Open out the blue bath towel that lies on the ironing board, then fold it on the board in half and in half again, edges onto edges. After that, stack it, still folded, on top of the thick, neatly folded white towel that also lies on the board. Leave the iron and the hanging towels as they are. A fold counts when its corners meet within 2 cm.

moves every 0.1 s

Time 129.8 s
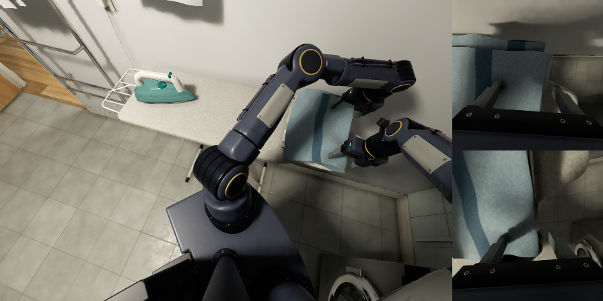C564 R606654313490599513592514464078e588555243 L624653369497597523592512463094e549583348

L499501499
hold
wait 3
R500502499 L500501499
L500502499
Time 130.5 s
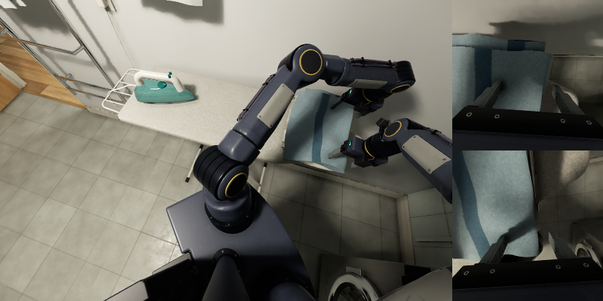C564 R606654313490599513592515465078e588555243 L624653369497597523592512463094e549583348

hold
R500502501 L501501500
R500502502 L504501501
R501502505 L508502502
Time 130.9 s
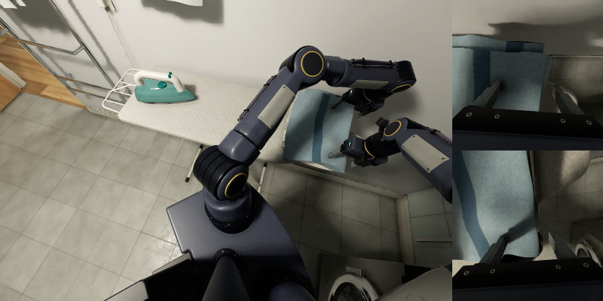C564 R606654314489599513592515465078e589556243 L626653369497597523592512463094e550584348

R502501507 L510502503
R502502507 L510502504
R502502506 L509501504
R501501505 L507501502
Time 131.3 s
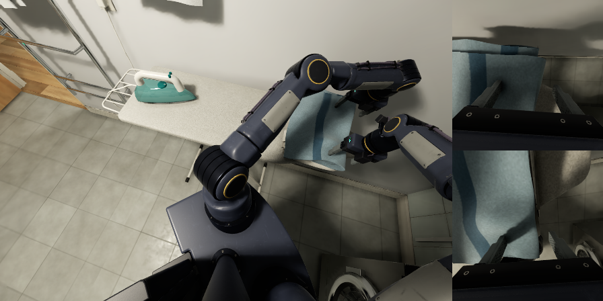C564 R607654316489599513592515465078e589558245 L629654371496597523592512463094e555587345

R501501503 L505502502
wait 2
R500502500
L501501499
R500502500500501499482 L501501500500501499476
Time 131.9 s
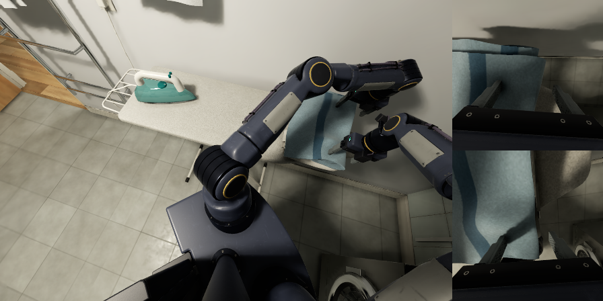C564 R607655317489599513592515465078e589558246 L631654372496597523592513464094e556589344

R498501501500501498500 L501501502
R495501501500502497500 L501500504500501498500
R494501501499503497500 L501500505500501497500
R497501500499502497500 L502501504500502497500
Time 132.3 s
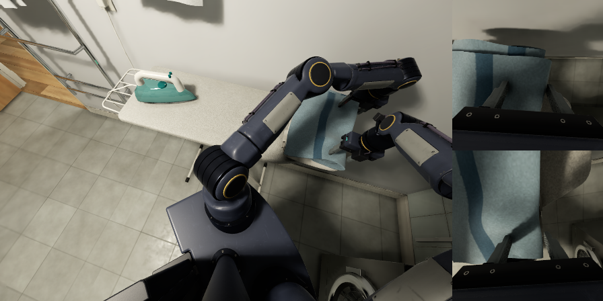C564 R606654318491599513592513463060e587557247 L631654373497597523592512463071e556589344

R498502500500501498500
L500501501
hold
hold
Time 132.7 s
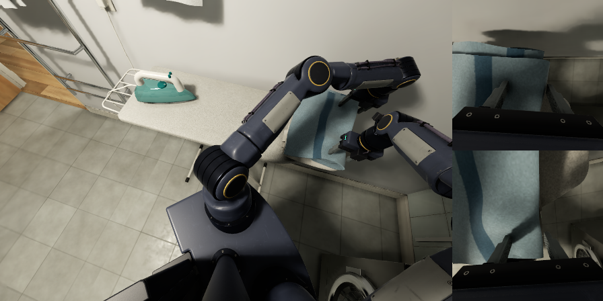C564 R605654318493599513592511462060e586557247 L631654374498597523592511462070e555589345

R495502501500500501490 L497502502501500500474
R493502502501500503490 L494502503501500502500
R492502502501500503490 L492501504502500503500
R493502501501500503500 L492501503
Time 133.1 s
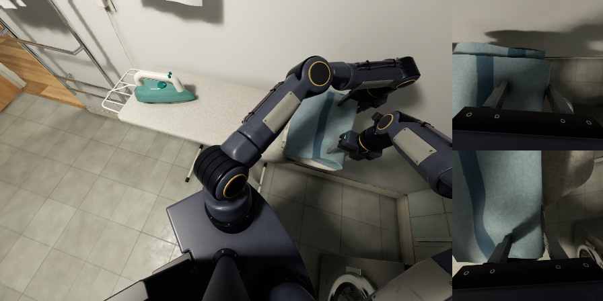C564 R604654319491599513591514462060e586557247 L630654374496597524592513462070e555588345

R494502501501500501490 L493501502501500501500
R497502500500500500490
R499503499500500500490 L498502499500500500497
R499503498
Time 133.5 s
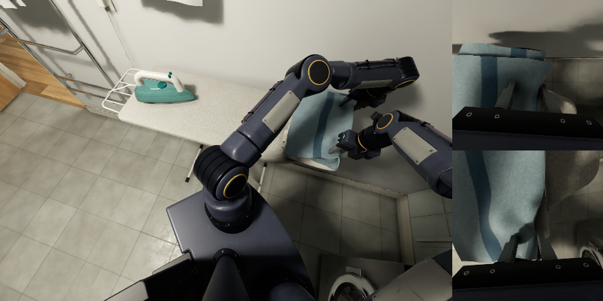C564 R602654320489598515591516462036e587557247 L628653375495597525591514462044e555588345

L498502500
hold
hold
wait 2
R499501499500500500500 L499500499500500500500
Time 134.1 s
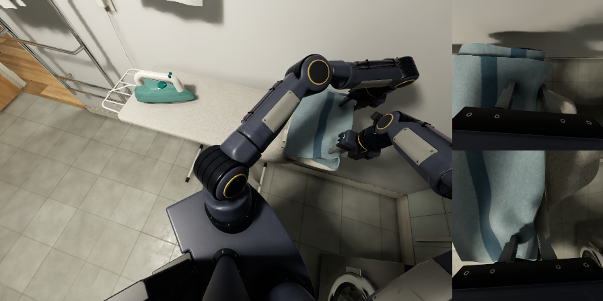C564 R602654320489598515591516462036e587557246 L629653375495597525591514461044e555588345

hold
hold
hold
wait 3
R497502498501500503490 L496502500501500502490
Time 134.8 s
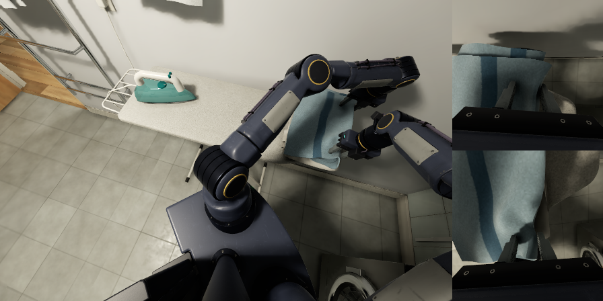C564 R602653320489598515591516462036e587557246 L629653375495597525591514461043e555587345

R494503498502500506490 L494502501502499505490
R493503498502500508490 L492502502503499507490
R493503498501500507490 L490502502504499508500
R494504498500500504490 L489503503503499508490
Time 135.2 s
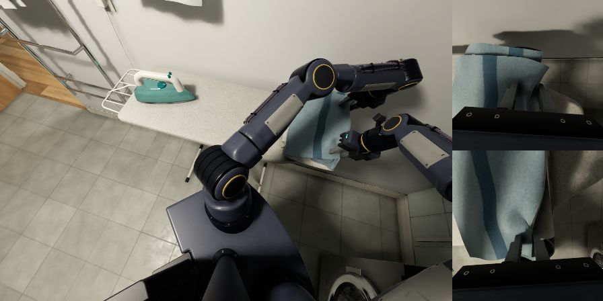C564 R600653320479596519589527463018e590558245 L626653375486595529590524463028e557588343

R495504498500500502490 L491504503503499507490
R497504498500500501491 L494503502502500504490
R499504497499500500493 L496502502501500502490
R499505497499500500494 L496502502500500501491
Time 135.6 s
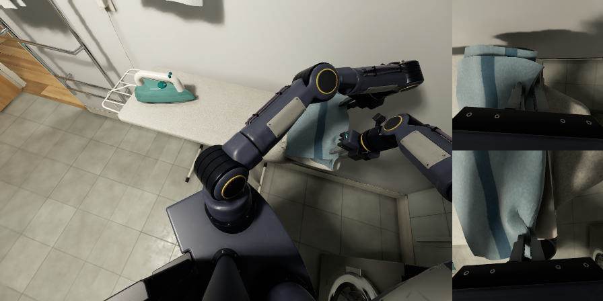C564 R600653320478596519589527463010e591558244 L625653376482594530588529463015e559590341

R500505497499500500495 L497503501500499500491
R500505496499500500495 L497503501501499500493
R500505497499500500495 L497504501501499501493
L497504502500500501493
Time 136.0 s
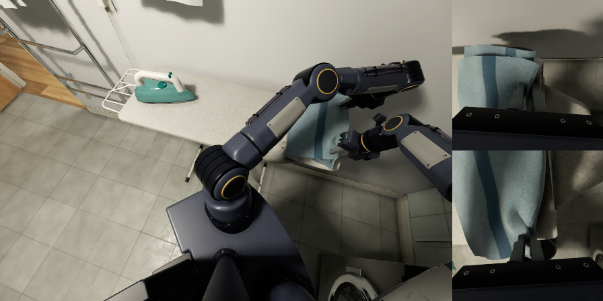C564 R600653321478596520589528463009e591559244 L625653376481593530588529463012e560590341

L498504502500500500494
L498505502501499500494
L497505502501499500500
hold
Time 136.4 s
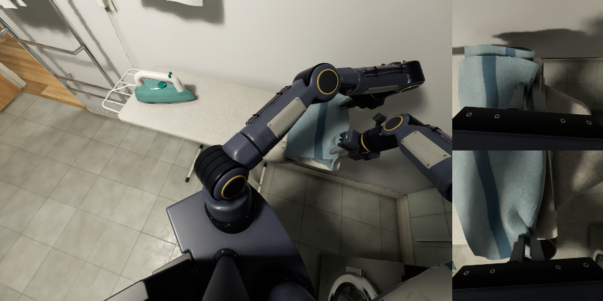C564 R600653321478596520589528463009e591559244 L625653376481593531588530463012e560590340

hold
R503499495498500499500 L500498502500499499500
R507491494497500498500 L503490501499499498500
R512480493497500497500 L507480499499499496500
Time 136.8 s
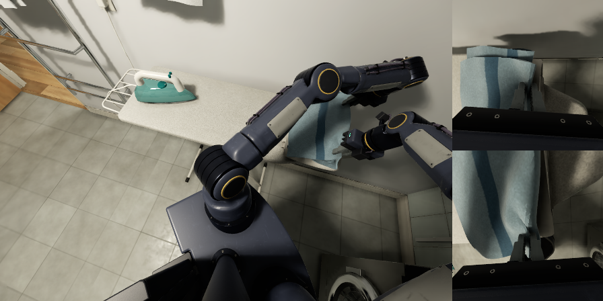C564 R602650319480596517589526463009e591558243 L626650376483594529589528464009e560589340

R514472493498500497500 L510473496499499496495
R515469493499499497500 L511470495499499496500
R513473494499499497500 L510473495499500496500
R510479495499500498500 L507479496499500497500
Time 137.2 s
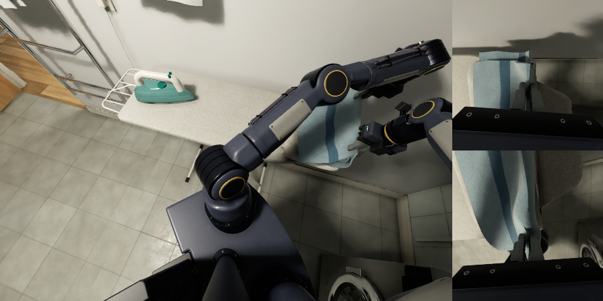C564 R608638317484597515591521463009e589554240 L631638374488595527591522464008e562586335

R506485496499500499500 L504485497
R503493497499500499500 L501493498500499499500
hold
hold
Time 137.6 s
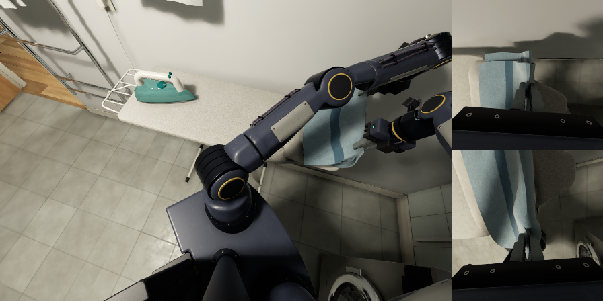C564 R609635316485598514591520463009e588553240 L632635374489596526591520464008e564586333

hold
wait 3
L498501498
hold
R499501498
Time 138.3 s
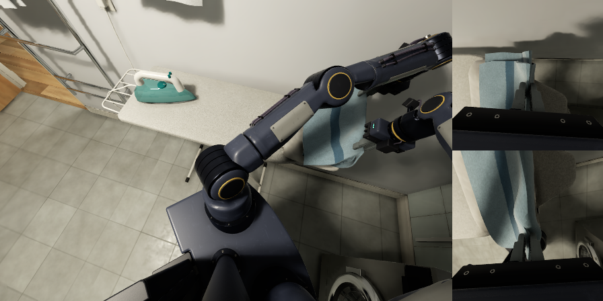C564 R609635316485598514591520463009e588553240 L632635374489596527591521464008e564586333

hold
hold
hold
R496494500 L494494500500500499500
R492487502500499499500 L489487501500500498500
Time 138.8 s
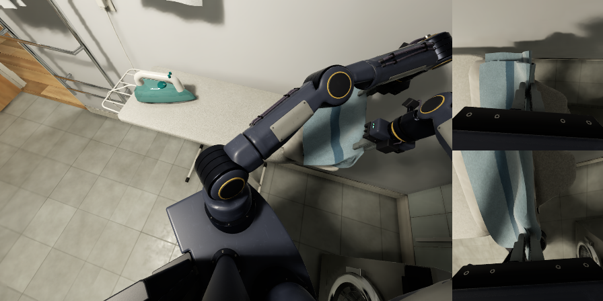C564 R609634316485598514591520463009e587552239 L631634374489596527591520464008e562585334

R487479504500498498500 L484478503499499497500
R484474505500498497500 L480474504499499497500
R482471506500498497500 L478471505499498497500e475480514
R479471506499498497500 L476472505499498497500
